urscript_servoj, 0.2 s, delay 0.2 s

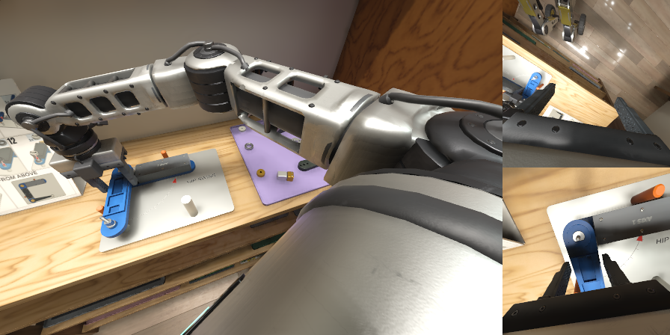R joints 89 1 -98 60 -87 83 81, 513 29 67, 0 0 -100, -38 -92 0, 58. L joints 3 126 27 112 135 -99 34, 300 310 354, 0 0 -100, 0 100 0, 110. Torso joints 366. Base. Head -42 50. Camera 97 -52 434, 48 -43 -77, -67 -74 0
servoj([1.5493, 0.0104, -1.7035, 1.0385, -1.5219, 1.4433, 1.4215]) # right
rq_move(120) # right
servoj([0.0473, 2.1987, 0.4782, 1.9614, 2.3589, -1.7308, 0.6019]) # left
rq_move(0) # left
set_torso([0.366])
set_base([0.000, 0.000, 0.0000])
set_head([-0.7343, 0.8731])

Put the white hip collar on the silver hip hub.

servoj([1.6204, 0.1135, -1.6645, 1.1420, -1.4890, 1.5095, 1.2048]) # right
rq_move(151) # right
servoj([0.0454, 2.2009, 0.4796, 1.9610, 2.3601, -1.7296, 0.6025]) # left
set_base([0.000, 0.000, 0.0001])
set_head([-0.7326, 0.8724])
